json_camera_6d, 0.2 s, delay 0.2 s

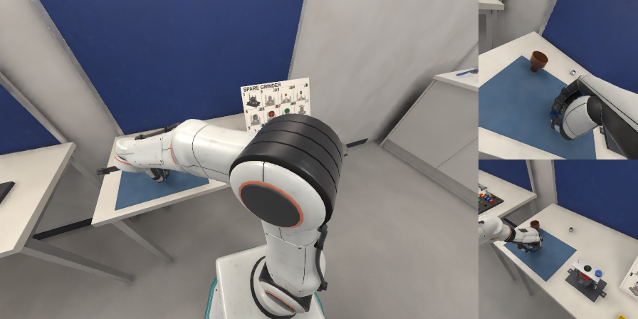R -330 77 696, 0 70 72, -25 -69 68, 9, tips 23 55 172, 33 85 176, 8 87 175, -14 57 89, -30 56 81. Camera 592, 0 -70 -72
{"arm": {"position": [-0.330, 0.077, 0.696], "rotation": [-0.969, 0.179, -0.173, -0.249, -0.694, 0.676], "gripper": 0.009, "thumb": [0.023, 0.055, 0.172], "index": [0.033, 0.085, 0.176], "middle": [0.008, 0.087, 0.175], "ring": [-0.014, 0.057, 0.089], "little": [-0.030, 0.056, 0.081]}}

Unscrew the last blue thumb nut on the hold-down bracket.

{"arm": {"position": [-0.309, 0.024, 0.661], "rotation": [-0.995, 0.074, -0.072, -0.103, -0.715, 0.692], "gripper": 0.038, "thumb": [0.021, 0.037, 0.176], "index": [0.034, 0.095, 0.178], "middle": [0.009, 0.096, 0.178], "ring": [-0.014, 0.057, 0.093], "little": [-0.030, 0.055, 0.084]}}
